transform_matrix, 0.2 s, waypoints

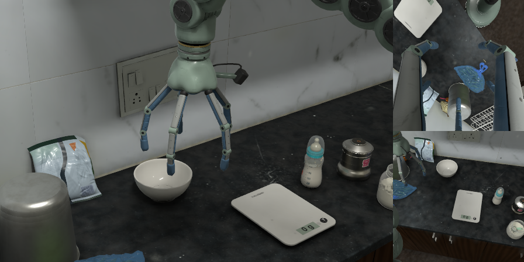R 564 163 298, 1 1 -100, 9 100 1, 160, tips 0 -87 192, 82 -26 192, 50 69 192, -50 69 192, -82 -26 192. Camera -272 813 884, 70 -55 -46, -61 -79 4
matrix: -0.996 0.092 0.011 0.564 0.092 0.996 0.008 0.163 -0.010 0.009 -1.000 0.298; gripper: 0.160; thumb: 0.000 -0.087 0.192; index: 0.082 -0.026 0.192; middle: 0.050 0.069 0.192; ring: -0.050 0.069 0.192; little: -0.082 -0.026 0.192

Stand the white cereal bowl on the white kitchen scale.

matrix: -0.934 0.351 0.064 0.620 0.352 0.936 0.020 0.120 -0.053 0.041 -0.998 0.248; gripper: 0.130; thumb: 0.000 -0.075 0.192; index: 0.065 -0.021 0.192; middle: 0.040 0.054 0.192; ring: -0.040 0.054 0.192; little: -0.065 -0.021 0.192
